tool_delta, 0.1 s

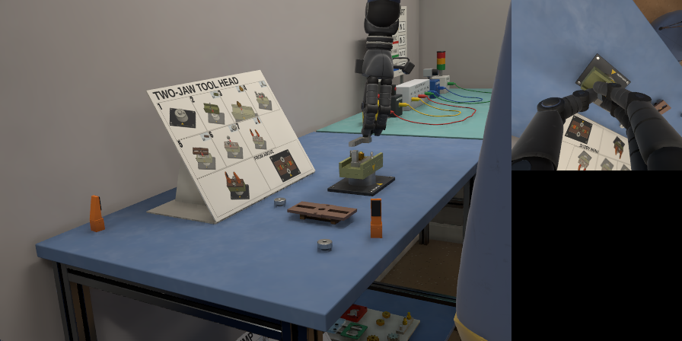R 252 242 1290, -13 99 -8, 3 -7 -100, 0, tips 0 -10 175, 15 3 175, -15 15 178. Camera 1233, -2 25 97, 100 7 0

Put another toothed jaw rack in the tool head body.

R503497508501500500500t500509496i500497499m500486494
